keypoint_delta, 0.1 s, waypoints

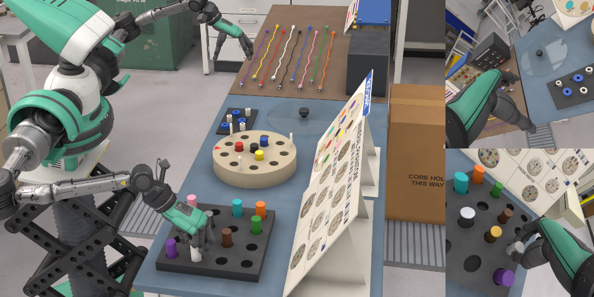R -117 982 1183, 0 100 0, 98 0 -21, 19, tips 15 30 124, 24 63 125, 6 64 125, -10 40 65, -21 39 59. L -11 858 2028, 0 100 0, -100 0 7, 96, tips 15 12 123, 21 -106 124, 4 -106 125, -13 -107 122, -28 -104 102. Base. Camera 1039, -3 52 86, 100 5 0

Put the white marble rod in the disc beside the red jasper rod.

R500472500515501496484501504t501515495i499494498m500492497r500500496l501501497 L500500501500501500500501498 B500499500
